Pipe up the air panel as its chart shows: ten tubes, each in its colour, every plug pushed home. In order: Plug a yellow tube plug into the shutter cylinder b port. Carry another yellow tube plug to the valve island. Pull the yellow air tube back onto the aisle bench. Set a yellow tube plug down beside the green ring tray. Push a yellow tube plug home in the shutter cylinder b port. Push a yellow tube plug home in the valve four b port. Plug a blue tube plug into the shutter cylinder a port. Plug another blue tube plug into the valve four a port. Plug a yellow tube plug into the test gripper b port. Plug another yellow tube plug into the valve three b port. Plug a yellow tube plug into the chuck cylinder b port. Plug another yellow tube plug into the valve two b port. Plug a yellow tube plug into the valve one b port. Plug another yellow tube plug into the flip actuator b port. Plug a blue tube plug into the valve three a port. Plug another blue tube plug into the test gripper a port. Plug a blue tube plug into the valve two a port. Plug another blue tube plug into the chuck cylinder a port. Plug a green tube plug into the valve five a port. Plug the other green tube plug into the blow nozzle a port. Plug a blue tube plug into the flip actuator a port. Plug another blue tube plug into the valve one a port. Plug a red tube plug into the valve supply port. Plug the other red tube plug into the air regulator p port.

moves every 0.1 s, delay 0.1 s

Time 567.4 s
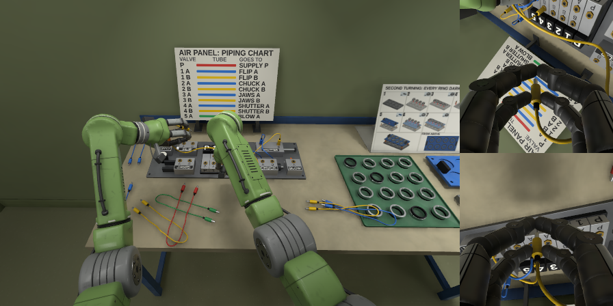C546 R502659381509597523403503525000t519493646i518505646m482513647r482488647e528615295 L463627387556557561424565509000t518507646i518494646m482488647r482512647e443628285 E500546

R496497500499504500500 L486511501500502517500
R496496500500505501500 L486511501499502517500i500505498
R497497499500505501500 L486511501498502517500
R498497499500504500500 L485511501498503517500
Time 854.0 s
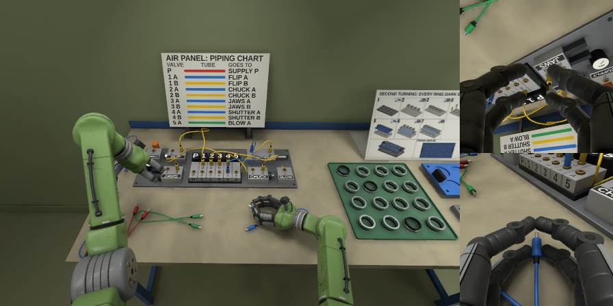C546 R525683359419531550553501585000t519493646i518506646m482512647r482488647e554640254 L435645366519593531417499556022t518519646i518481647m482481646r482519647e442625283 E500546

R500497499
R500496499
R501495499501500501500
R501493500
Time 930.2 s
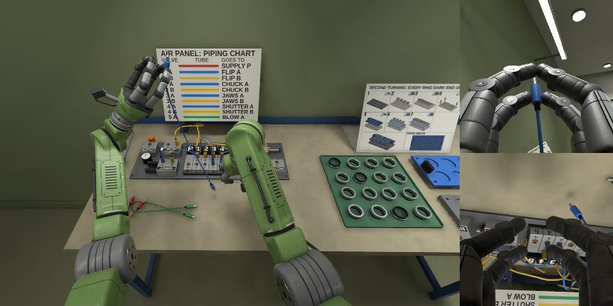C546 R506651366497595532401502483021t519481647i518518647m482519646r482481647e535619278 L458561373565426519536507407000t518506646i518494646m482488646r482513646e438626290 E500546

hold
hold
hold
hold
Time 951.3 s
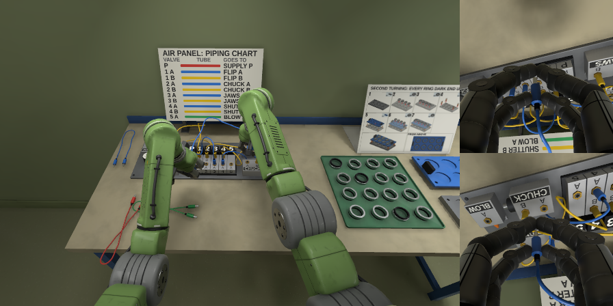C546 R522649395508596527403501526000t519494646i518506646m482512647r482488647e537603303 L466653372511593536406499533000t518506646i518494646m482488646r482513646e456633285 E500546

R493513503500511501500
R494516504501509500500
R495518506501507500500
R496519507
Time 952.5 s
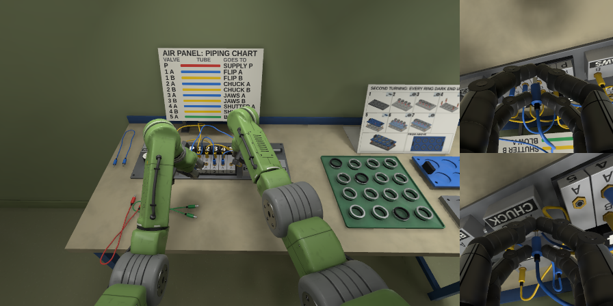C546 R517668401512596525409500542000t519494646i518506646m482512647r482488647e532604309 L466653372511593536406499533000t518506646i518494646m482488646r482513646e456633285 E500546

hold
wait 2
R500501497
R500502496
R500501496
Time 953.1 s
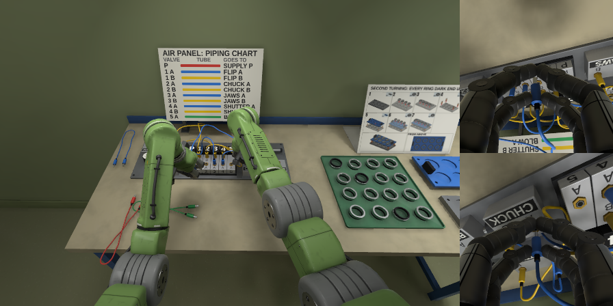C546 R517669401512596525409500542000t519494646i518506646m482512647r482488647e532605308 L466653372511593536406499533000t518506646i518494646m482488646r482513646e456633285 E500546

hold
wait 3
R500500497
R500501497
R500503498
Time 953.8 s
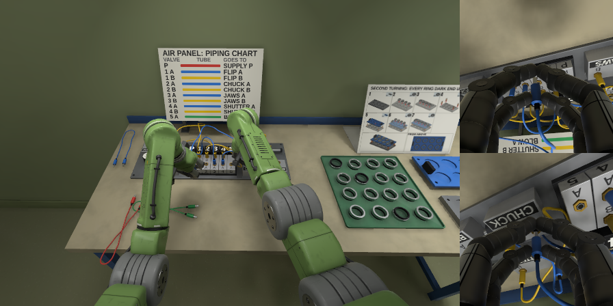C546 R517669401512596526409500542000t519494646i518506646m482512647r482488647e532605308 L466653372511593536406499533000t518506646i518494646m482488646r482513646e456633285 E500546

R501503499
R501504498
R501504498
R500504498
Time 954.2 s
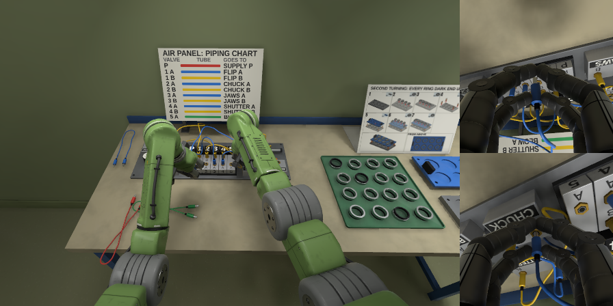C546 R517670401512596526409500542000t519494646i518506646m482512647r482488647e532606308 L466653372511593536406499533000t518506646i518494646m482488646r482513646e456633285 E500546

R500503499
hold
R501502498
hold
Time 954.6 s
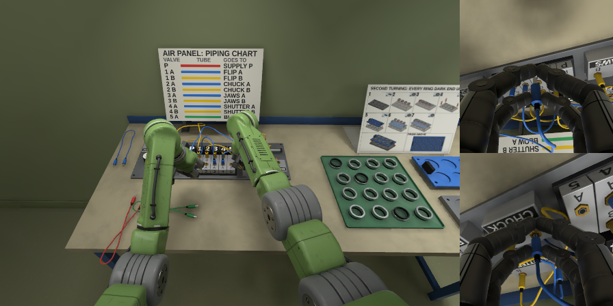C546 R517671401512596526409500542000t519494646i518506646m482512647r482488647e532606308 L466653373511593536406499533000t518506646i518494646m482488646r482513646e456633285 E500546

hold
R501501498
R501500498r500508497
Rt500500499i500499499m500495498r500505498
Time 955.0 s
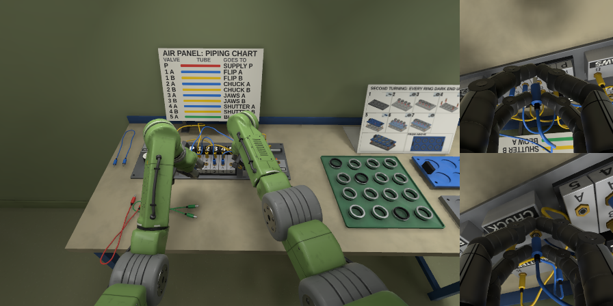C546 R517671401512596526409500542000t519494646i518506646m482512647r482488647e532606308 L466653373511593536406499533000t518506646i518494646m482488646r482513646e456633285 E500546

Rt500494500i500505500m500500499r500500499
R500500498t500491501i500509501m500503500r500496500
Rt500492501i500509501m500504500r500496500
Ri500508501r500496500
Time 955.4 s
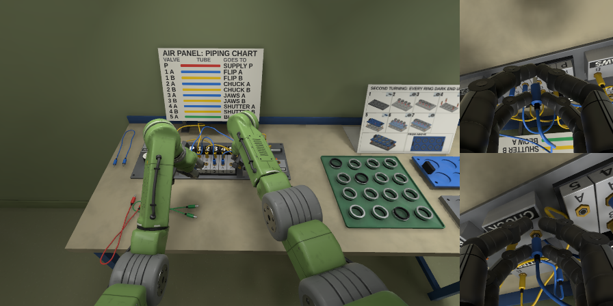C546 R517671400512596526409500542009t519487646i518512646m482514647r482486647e532606308 L466653372511593536406499533000t518506646i518494646m482488646r482513646e456633285 E500546

Ri500506501r500499500
hold
hold
hold
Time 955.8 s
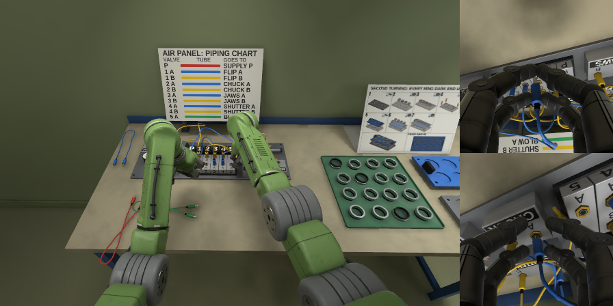C546 R517671400512596526409500542018t519484647i518518647m482517647r482484647e532606308 L466653372511593536406499533000t518506646i518494646m482488646r482513646e456633285 E500546

hold
Rm500499500
Ri500499500
hold
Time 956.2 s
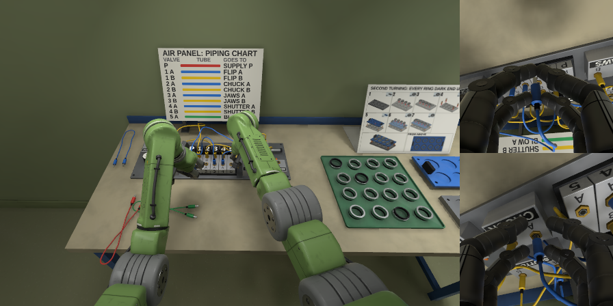C546 R517671400512596526409500542018t519484647i518518647m482516647r482484647e532606308 L466653372511593536406499533000t518506646i518494646m482488646r482513646e456633285 E500546

hold
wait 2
R501497499499501500500
R501494500497501500500i500499500
R501493501497500500500
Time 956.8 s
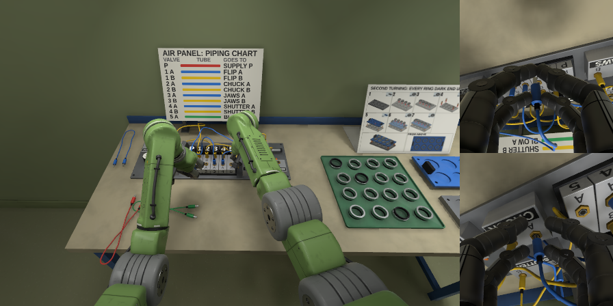C546 R517671400512596525409500542017t519484647i518517647m482516647r482484647e532606308 L466653372511593536406499533000t518506646i518494646m482488646r482513646e456633285 E500546

R500492501497500500500
R500494500497501500500
R500492501497501500500
hold
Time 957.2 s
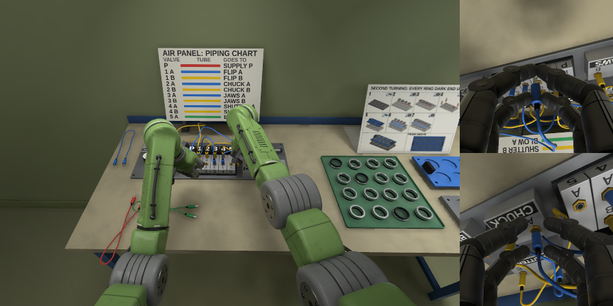C546 R517668401512597520410502543016t519484647i518516646m482516647r482484647e532601312 L466653372511593536406499533000t518506646i518494646m482488646r482513646e456633284 E500546

hold
hold
hold
hold
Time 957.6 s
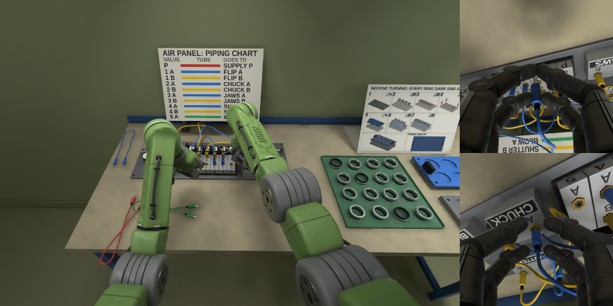C546 R517668401512598518410503543015t519484647i518516647m482516647r482484647e531599313 L466653372511593536406499533000t518506646i518494646m482488646r482513646e456633284 E500546

hold
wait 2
R501499498
R501500497
hold
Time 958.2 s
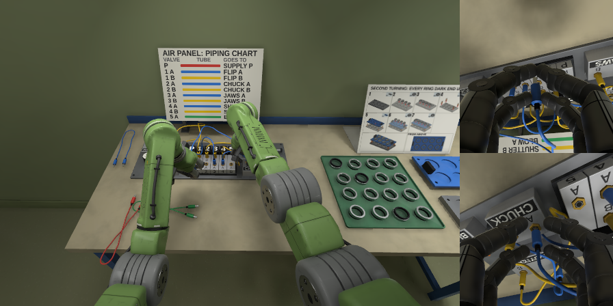C546 R517668401512597519410503543016t519484647i518516647m482516647r482484647e531599313 L466653372511593536406499533000t518506646i518494646m482488646r482513646e456633284 E500546

R501500498
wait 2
Rt500503500i500497500m500497500r500503500
Rt500505500i500495500m500495500r500505500
Rt500505500i500495500m500495500r500505500
Rt500505500i500495500m500495500r500505500
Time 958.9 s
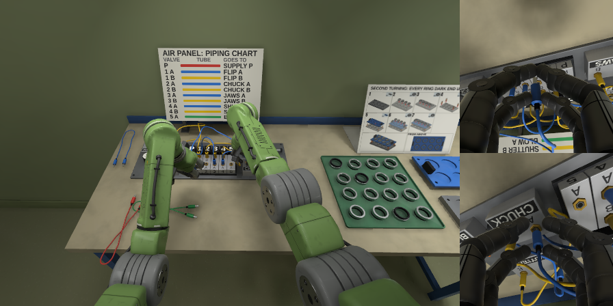C546 R517668401512597519410503543011t519487647i518513647m482514647r482486647e532599313 L466653372511593536406499533000t518506646i518494646m482488646r482513646e456633284 E500546

Rt500505500i500495500m500494500r500505500
R501499498t500505500i500495500m500500499r500505500
Rt500505500i500495500m500500499r500500499
R501502498t500505500i500495500r500500499
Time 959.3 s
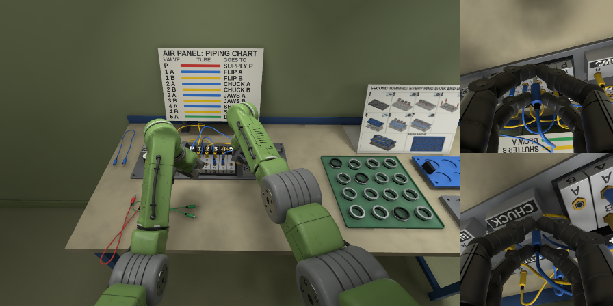C546 R517668401512597519410503543000t519493647i518508647m482511647r482490647e532599313 L466653372511593536406499533000t518506646i518494646m482488646r482513646e456633285 E500546

R501504498t500506499i500494499
R501505497t500503498i500496498m500498499r500502499
R501506497t500508496i500488494m500490496r500510496
R501507497m500490497
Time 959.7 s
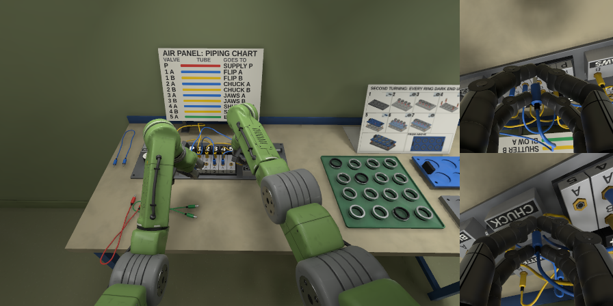C546 R517669401512597519410503543000t519495648i518507648m482511646r482490646e532599313 L466653372511593536406499533000t518506646i518494646m482488646r482513646e456633285 E500546

R501508497
R501509497r500509497
R501511496
R501513496
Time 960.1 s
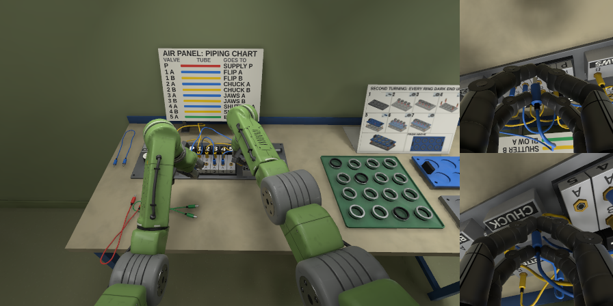C546 R517670402512597520410503543000t519495647i518506647m482510646r482491646e532600314 L466653373511593536406499533000t518506646i518494646m482488646r482513646e456633285 E500546

R501514496
R501516495
R501517495i500488495m500490497r500511497
R502517495t500509496i500486494m500489496r500512496
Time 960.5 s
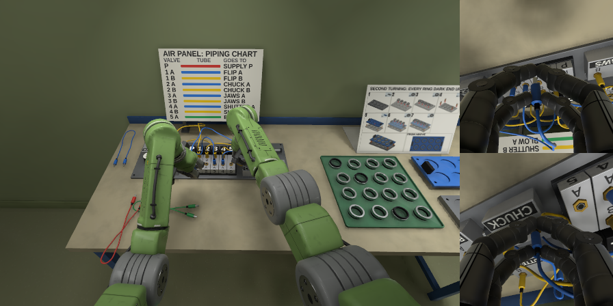C545 R517670403512597521410502543000t519495647i518506647m482510646r482490646e531600314 L466653373511593536406499533000t518506646i518494646m482488646r482513646e456633286 E500546

Rt500510495i500485493m500487495r500514494
Rt500511495i500484492m500486494r500515494
Rt500512494i500483491m500485494r500516493
Rt500513494i500481491m500484493r500517493
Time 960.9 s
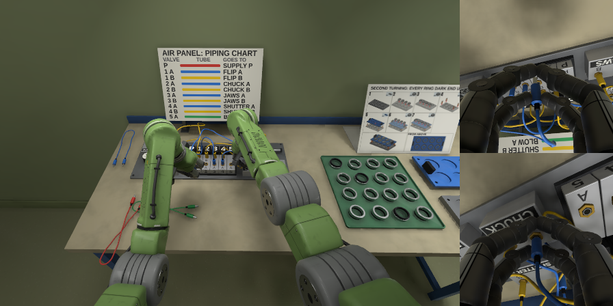C546 R518673402512597520410503543000t519495647i518506647m482510646r482491646e531601313 L466653372511593536406499533000t518506646i518494646m482488646r482513646e455633284 E500546

Rt500513493i500480490m500483492r500518492
Rt500514493i500479489m500482492r500519491
Rt500515492i500478488m500480491r500520490
Rt500516492i500477487m500479490r500522490
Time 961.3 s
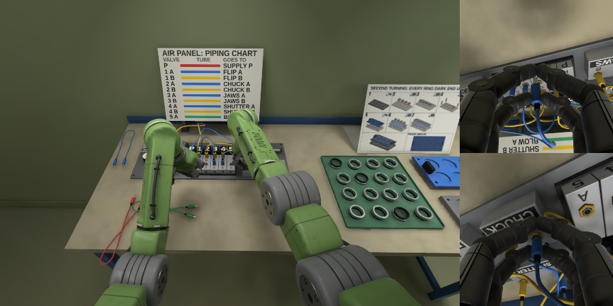C546 R518673402512597520410503543000t519496647i518506647m482510646r482491646e531601313 L466653372511593536406499533000t518506646i518494646m482488646r482513646e455633284 E500546

Rt500517491i500475486m500478489r500523488
Ri500474486m500477489r500524488
Rt500518490i500473485m500476488r500525487
Rt500519489i500472483m500475487r500526486
Rt500520489i500471482m500474486r500527485
Rt500520488i500470481m500473485r500528484
Rt500521487i500469480m500472484r500529483
Rt500522487i500468479m500471483r500530482
Rt500522486i500467478m500469482r500531481
Rt500523486i500466477m500469481r500532480
Rt500524485i500465476m500468480r500533479
Ri500464475m500467479r500534478
Rt500525484i500463474m500466478r500535477
Rt500526483i500462473m500465477
Rr500535476
hold
R498502494
R498500495m500465478r500535477
Rt500519488i500471480m500472484r500527483
R498500495t500502496i500491493m500490495r500509495
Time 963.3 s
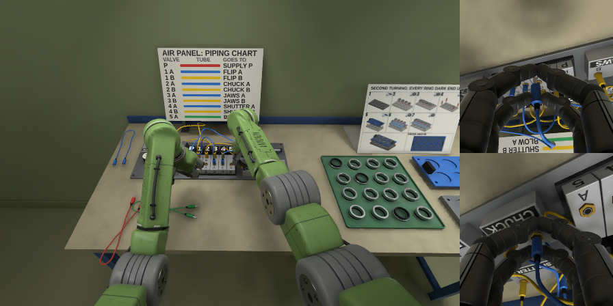C546 R518673402512597519410503543000t519497646i518506647m482509645r482492646e531601313 L466653372511593536406499533000t518506646i518494646m482488646r482513646e455633284 E500546

Rt500489500i500508499m500505500r500494500
Rt500488501i500511501m500508501r500492501
Ri500513502m500508501r500492501
Ri500511501m500506501r500494500
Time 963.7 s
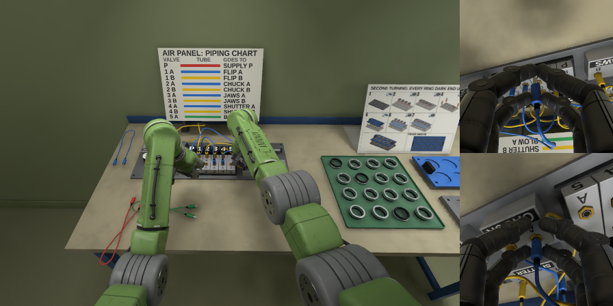C546 R517674401512597519410503543010t519486646i518512646m482515646r482486646e531601313 L466653372511593536406499533000t518506646i518494646m482488646r482513646e455633284 E500546

Ri500508501m500502501r500498500
Rm500499500r500501500
hold
Ri500501500
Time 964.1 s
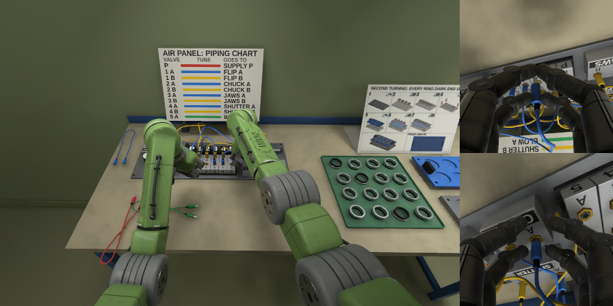C546 R517673401512597519410503543021t519483647i518520647m482517647r482483647e531601313 L466653372511593536406499533000t518506646i518494646m482488646r482513646e456633285 E500546

hold
Ri500499500
hold
Ri500499501
Ri500499501
R501498498t500502500i500499500m500499500r500501500
R501495499t500501500i500498500
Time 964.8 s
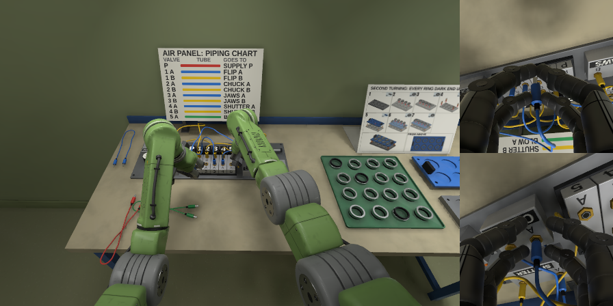C546 R517673401512597519410503543018t519484647i518518647m482517647r482484647e531601313 L466653372511593536406499533000t518506646i518494646m482488646r482513646e456633285 E500546

R501493499
R501492499t500499500i500498500
R501493499
R501492500r500499500
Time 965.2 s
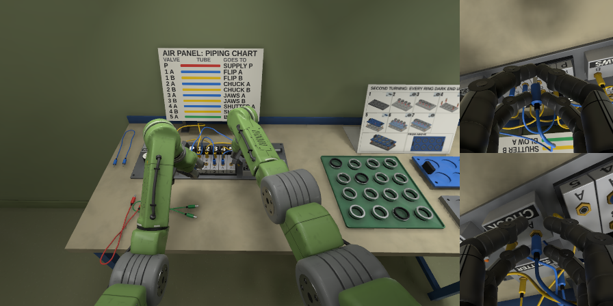C546 R518671401512597519410503543015t519484647i518515647m482516646r482484646e532600313 L466653372511593536406499533000t518506646i518494646m482488646r482513646e456633285 E500546

R501493499i500501500
hold
hold
hold
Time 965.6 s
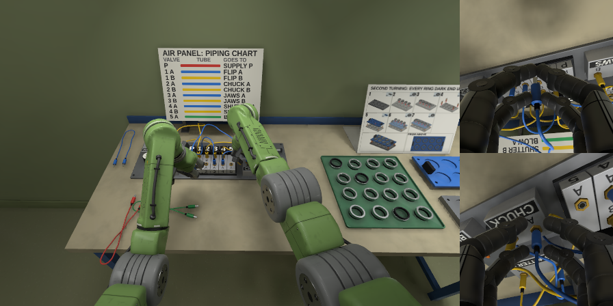C546 R518669402512597519410503543016t519484647i518515647m482516646r482484647e532599313 L466653372511593536406499533000t518506646i518494646m482488646r482513646e456633284 E500546

hold
hold
hold
hold
R500497496e500504500
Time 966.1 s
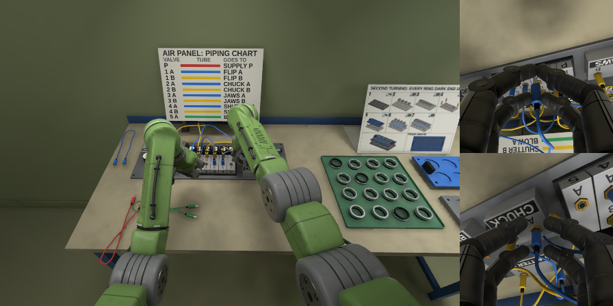C546 R518669402512597519410503543016t519484647i518515647m482516646r482484647e532599313 L466653372511593536406499533000t518506646i518494646m482488646r482513646e456633285 E500546

R499496495
R500497495
hold
hold
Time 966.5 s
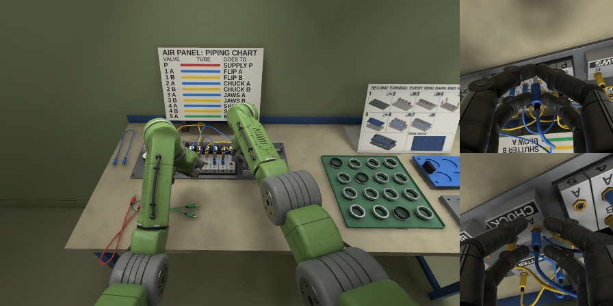C546 R517668401512597519410503543016t519484647i518516647m482516647r482484647e532600312 L466652372511593536406499533000t518506646i518494646m482488646r482513646e456633285 E500546

hold
hold
hold
hold
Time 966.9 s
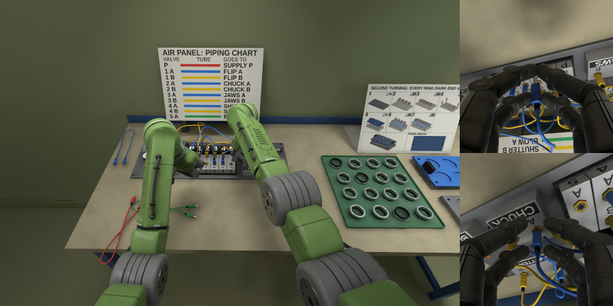C546 R518668401512597519410503543016t519484647i518516647m482516647r482484647e532600312 L466652372511593536406499533000t518506646i518494646m482488646r482513646e456633285 E500546

Rt500506500i500495500m500495500r500505500
hold
Rt500506500i500495500m500495500r500505500
Rt500506500i500495500m500495500r500505500
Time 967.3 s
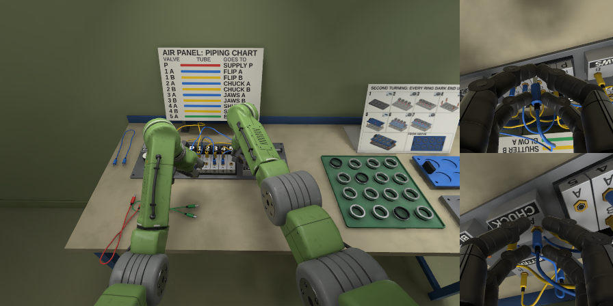C546 R518668401512597519410503543009t519488647i518513647m482513647r482487647e532600312 L466652372511593536406499533000t518506646i518494646m482488646r482513646e456633285 E500546

Rt500506500i500495500m500495500r500505500
Rt500506500i500495500m500499500r500505500
R500500498t500506500i500494500m500500499r500500499
R500503498i500494499r500500499
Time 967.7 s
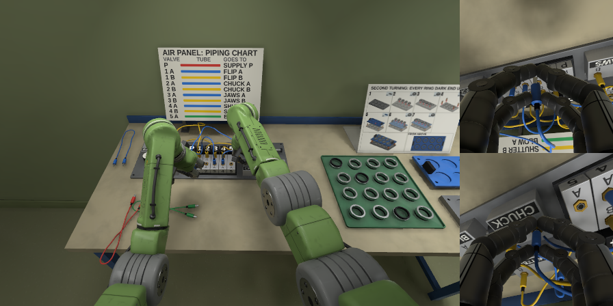C546 R518668401512597519410503543000t519494647i518508647m482510647r482490647e532600312 L466652372511593536406499533000t518506646i518494646m482488646r482513646e456633285 E500546

R500505498t500505499i500492499
R500506497t500507497i500491496m500493498r500507498
R500507497t500509495i500488494m500490497r500511497
R501509497i500488494
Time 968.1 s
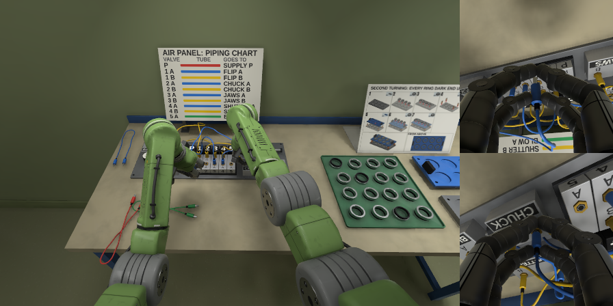C546 R517669401512597519410503543000t519496648i518508649m482510646r482490646e532601313 L466652373511593536406499533000t518506646i518494646m482488646r482513646e456633285 E500546

R501511497
R501513496
R501514496
R500514496
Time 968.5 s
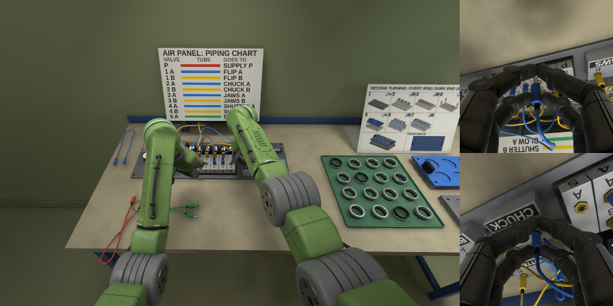C546 R517670402513597520410503543000t519496647i518508648m482510646r482491646e531601313 L466652373511593536406499533000t518506646i518494646m482488646r482513646e456633286 E500546

R500513495
hold
hold
hold
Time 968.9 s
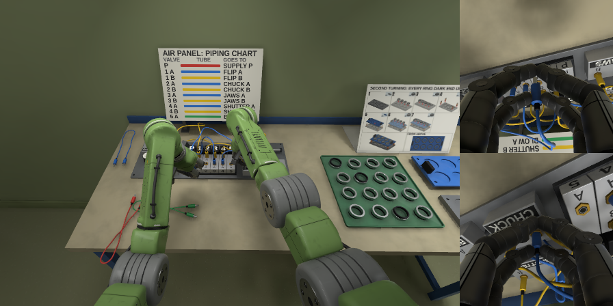C545 R517670402513597521410502543000t519496647i518508648m482510646r482491646e531602313 L466652373511593536406499533000t518506646i518494646m482488646r482513646e456633286 E500546

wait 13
R500510496
R500508496
R500506497
R500504497
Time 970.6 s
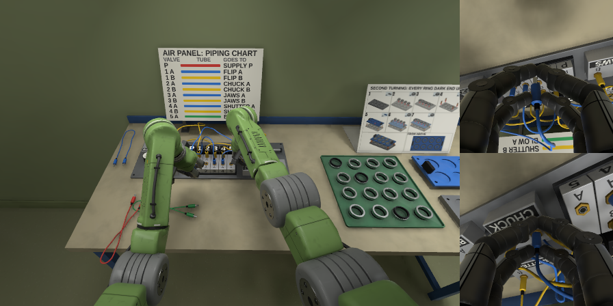C546 R517670402513597520410503543000t519496647i518508648m482510646r482491646e531602313 L466652373511593536406499533000t518506646i518494646m482488646r482513646e456633286 E500546

R500502497
R500500497r500510496
R500498498
R500497498
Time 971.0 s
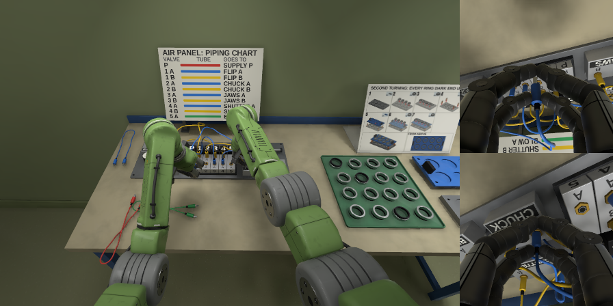C546 R517670401513597519410503543000t519496647i518508648m482510647r482491647e531601313 L466652373511593536406499533000t518506646i518494646m482488646r482513646e456633285 E500546

R500497498
Rt500509496i500487494m500489496r500511496
Rt500510495i500485493m500488495r500513495
Rt500511495i500484492m500487494r500514494
Rt500512494i500483492m500486493r500515493
Rt500513494i500481491m500484493r500516492
Rt500514493i500480490m500483492r500518491
Rt500515492i500479489m500482491r500519490
Ri500478488m500481490r500520490
Rt500516491i500477487m500480489r500521489
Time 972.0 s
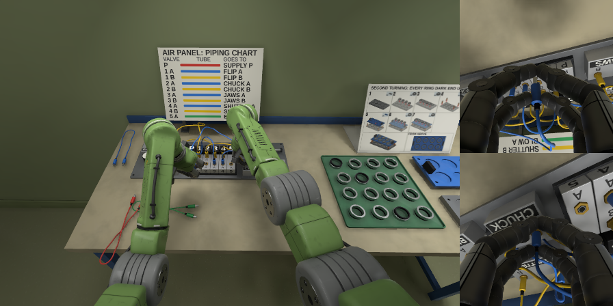C546 R517670401512598518410503543000t519497647i518507648m482509647r482492647e531600312 L466652372511593536406499533000t518506646i518494646m482488646r482513646e456633284 E500546

Rt500517491i500475487m500479489r500522489
Rt499518490i500474486m500478488r500524487
Ri500473485m500476487r500525487
Rt500519489i500472484m500475486r500526486
Rt500520488i500471482m500474485r500527484
Rt500521488i500470482m500473484r500528484
Rt500521488i500469481m500472484r500529483
Rt500522487i500468480m500471483r500530482
Rt500523486i500467479m500470482r500531481
Ri500466478m500469481r500532480
Rt500524485i500465477m500468480r500533479
Rt500525484i500464476m500467479r500534478
Rt500526483i500463474m500466477r500535476
Ri500462473m500465476r500536475
Rt499527482i500461472m500464475
Rr500537475
R500499498
Rt500526483i500462474m500466477r500535476
Rt500514490i500475484m500477486r500524486
Rt500496497i500497495m500497496r500503496
Rt500486500i500510499m500509500r500491500
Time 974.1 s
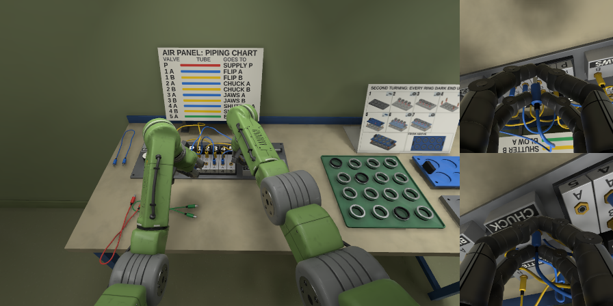C546 R517670401512597518410503543000t518497647i518507647m482508646r482492647e531600313 L466652372511593536406499533000t518506646i518494646m482488646r482513646e455633285 E500546

Rt500487501i500511501m500510501r500490501
Ri500510502m500510502r500490501
Rm500504501r500496501
hold
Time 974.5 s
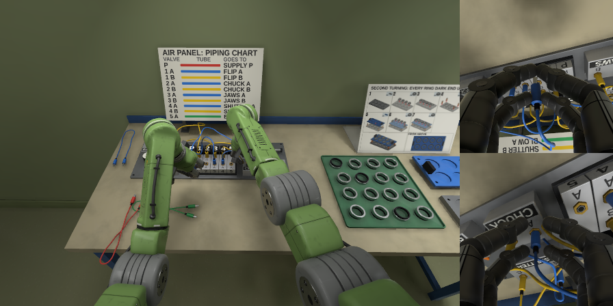C546 R517669401512597519410503543016t518483647i518516647m482517647r482483647e532600313 L466652372511593536406499533000t518506646i518494646m482488646r482513646e456633285 E500546

R501500498m500499500r500501500
hold
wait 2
R499495495
R498491492i500501500m500501500
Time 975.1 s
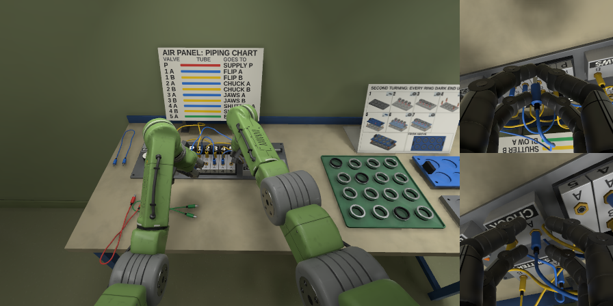C546 R517670401512597519410503543019t518482647i518517647m482518647r482482647e531600313 L466652372511593536406499533000t518506646i518494646m482488646r482513646e456633285 E500546

R496487488500499501500
R496484485500498501500
R496481483500496500500 L501500503502501500500
R497481484501494499500t500499500r500499500 L502503507504502501500
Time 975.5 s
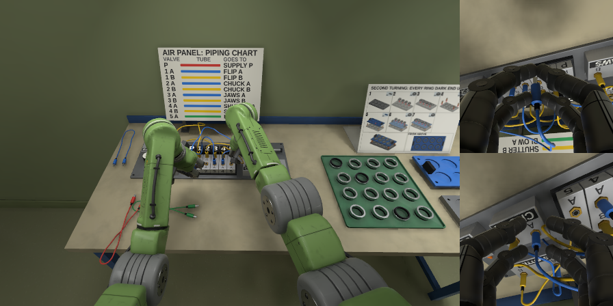C546 R516665397511598519409502542020t518482647i518518647m482518647r482482647e532602308 L466652372511593536406499533000t518506646i518494646m482488646r482513646e456633285 E500546

R498482484502492499500 L503506512506504501500
R500483483502490499500 L505507516507505501500
R503483483502489499500 L505508518507504501500
R505484483502489499500 L505508518507504501500
